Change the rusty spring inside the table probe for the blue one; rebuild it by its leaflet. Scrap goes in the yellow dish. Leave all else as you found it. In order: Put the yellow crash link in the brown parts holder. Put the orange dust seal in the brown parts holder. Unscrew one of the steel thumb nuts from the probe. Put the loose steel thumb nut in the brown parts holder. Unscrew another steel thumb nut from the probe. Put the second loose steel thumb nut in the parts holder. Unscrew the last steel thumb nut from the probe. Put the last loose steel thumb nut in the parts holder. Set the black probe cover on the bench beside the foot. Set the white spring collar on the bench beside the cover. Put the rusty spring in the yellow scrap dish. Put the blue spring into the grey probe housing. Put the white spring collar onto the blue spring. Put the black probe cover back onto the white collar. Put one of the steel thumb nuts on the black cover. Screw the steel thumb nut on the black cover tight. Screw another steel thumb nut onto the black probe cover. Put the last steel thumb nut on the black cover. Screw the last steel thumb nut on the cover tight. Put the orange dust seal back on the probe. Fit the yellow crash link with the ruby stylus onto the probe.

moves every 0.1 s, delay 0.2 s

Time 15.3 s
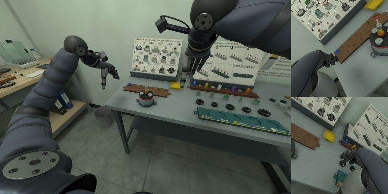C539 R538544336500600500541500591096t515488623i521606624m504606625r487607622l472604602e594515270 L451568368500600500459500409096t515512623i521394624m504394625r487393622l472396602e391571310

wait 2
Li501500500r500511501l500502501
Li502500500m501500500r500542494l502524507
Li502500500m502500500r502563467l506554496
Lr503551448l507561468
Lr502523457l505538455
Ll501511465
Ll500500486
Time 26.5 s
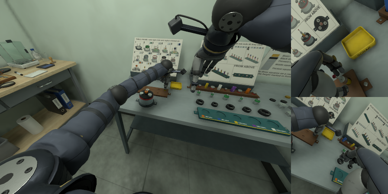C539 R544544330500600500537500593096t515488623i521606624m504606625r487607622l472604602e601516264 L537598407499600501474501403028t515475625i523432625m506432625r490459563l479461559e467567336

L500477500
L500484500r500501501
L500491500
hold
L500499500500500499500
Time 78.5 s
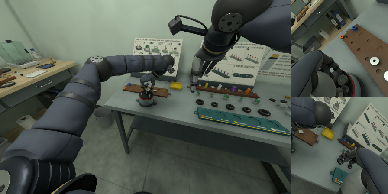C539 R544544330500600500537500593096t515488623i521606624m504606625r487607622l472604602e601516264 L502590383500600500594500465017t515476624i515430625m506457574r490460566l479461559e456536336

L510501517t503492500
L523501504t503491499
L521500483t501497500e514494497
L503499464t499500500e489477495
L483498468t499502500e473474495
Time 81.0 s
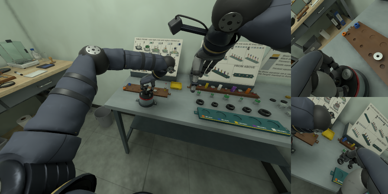C539 R544544330500600500537500593096t515488623i521606624m504606625r487607622l472604602e602516265 L500590379500600501594500465017t515475625i516430626m506457574r490460566l479461559e455527333

L528502515t509493500
L521500487t505494500
L501498464t501498500
L482497467
L472500485i499507499
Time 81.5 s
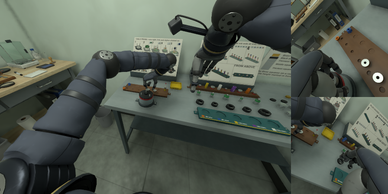C539 R544545330500600500537500593096t515488623i521606624m504606625r487607622l472604602e601516264 L507590386500600499594500465017t515476624i515431626m506457574r490460566l479461559e464530333

L480499513t500501500e487498500
L499501535e516506501
L517501533e533511501
L527500514t508492500e534509499
L521500486e514499498
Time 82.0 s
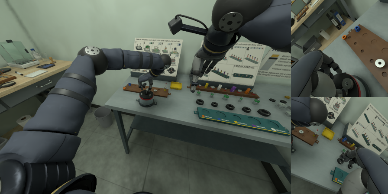C539 R544544330500600500537500593096t515488623i521606624m504606625r487607622l472604602e602516265 L500589385500600500594499465024t508483625i515430626m506457574r490460566l479461559e457529334

L502499464t501498500e485490499
L482498467e469488500
L472500485i499507499
L479499513i500504499
L499501535
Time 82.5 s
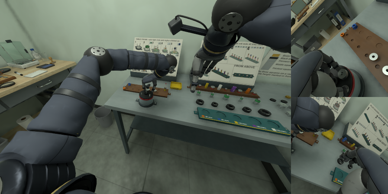C539 R544544330500600500537500593096t515488623i521606624m504606625r487607622l472604602e601516264 L504589379500600500594500465018t515475625i515427626m506457574r490460566l479461559e458527333

L517502533t500499500
L527501514i499500500
L521501487t504495499
L502499465t501499499e487487498
L482498467
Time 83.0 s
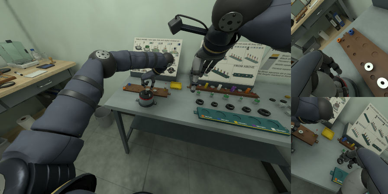C539 R544544330500600500537500593096t515488623i521606624m504606625r487607622l472604602e601516264 L504589389500600499594500465018t514477625i515431625m506457574r490460566l479461559e463531333

L472500485i499507499
L480499513
L499501535i500501500
L517502533
L527501514t508492500
